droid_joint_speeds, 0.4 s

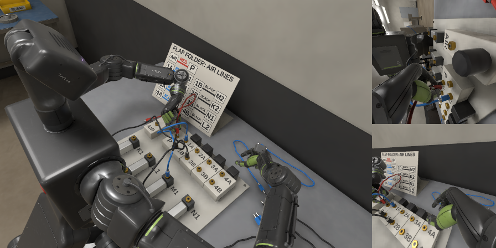R joints 63 74 -66 101 118 -45 11, 478 -247 159, -16 66 -73, 97 24 0, 14, tips 15 27 124, 15 67 125, 6 44 74, -10 40 66, -22 39 60. L joints 75 30 -86 71 -42 95 14, 426 53 95, -11 -77 -62, 99 -14 0, 2, tips 17 -34 124, 17 -57 125, 7 -45 63, -10 -43 56, -22 -42 51. Torso joints 414. Base. Camera -21 -477 826, 48 51 -71, 76 -64 6

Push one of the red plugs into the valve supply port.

[0.00, 0.00, 0.00, 0.00, 0.00, 0.00, 0.00, 0.86, 0.000, 0.000, 0.000, 0.000, 0.000, 0.000, 0.000, 0.000, 0.000, 0.000, 0.000, 0.000, 0.000, 0.000, 0.000, 0.22, -0.07, -0.16, 0.18, -0.26, -0.09, 0.41, 1.00, -0.002, -0.002, -0.001, 0.000, 0.003, 0.000, 0.000, 0.000, 0.000, 0.000, 0.000, 0.000, 0.000, 0.000, 0.000, 0.000, 0.000, 0.000, 0.000]
